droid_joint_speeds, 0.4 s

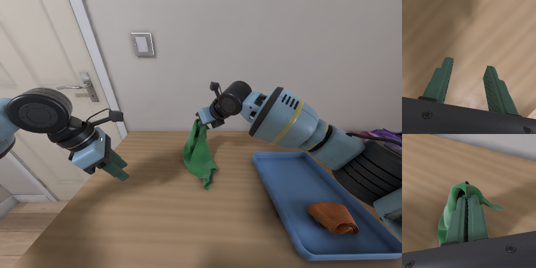R joints 124 17 -73 75 65 -61 24, 733 -4 923, 61 42 -67, 57 -82 0, 2. L joints 146 58 -98 113 105 -74 -6, 518 222 886, 18 -30 -94, -87 -50 0, 40. Torso joints 252. Base. Head 0 32. Camera 250 0 1173, 85 0 -53, 0 -100 0

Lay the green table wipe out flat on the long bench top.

[-0.13, -0.17, -0.02, -0.45, -0.05, 0.23, -0.21, 0.99, -0.01, -0.01, 0.00, 0.00, -0.01, 0.01, 0.01, 0.63, 0.000, 0.000, 0.000, 0.000, 0.00, 0.00]
